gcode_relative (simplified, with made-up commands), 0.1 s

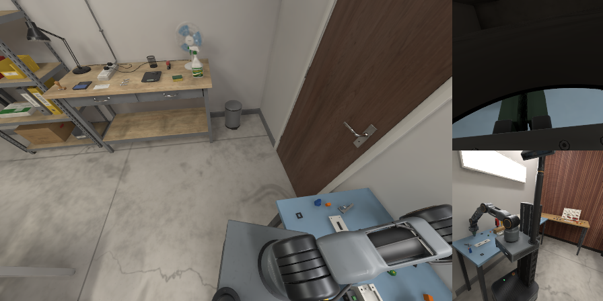R 269 -583 863, 6 -20 -98, -96 -29 0, 5. Base. Camera 15 178 1617, 63 10 -77, 16 -99 0

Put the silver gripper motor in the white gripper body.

G91 G1 X-0.1 Y0.5 Z7.1 A0.0 B0.0 C0.0 S0.4
